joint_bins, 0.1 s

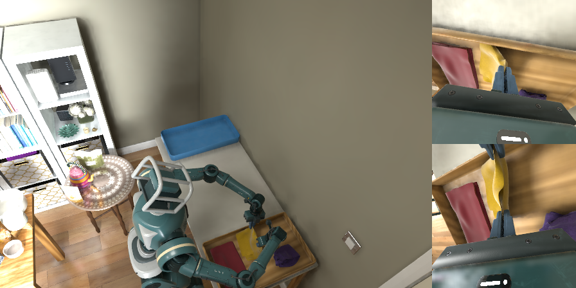R joints 73 37 -75 72 -83 94 -55, 510 -199 867, -25 26 -93, 97 1 -26, 3. L joints 85 -5 -96 49 -77 78 138, 519 -83 861, -14 -18 -97, 99 -8 -12, 3. Torso joints 361. Base. Camera -37 -758 2451, 27 62 -73, 93 -36 4

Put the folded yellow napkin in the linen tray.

127 124 127 119 127 127 123 0 126 125 127 122 126 126 124 0 128 128 128 128
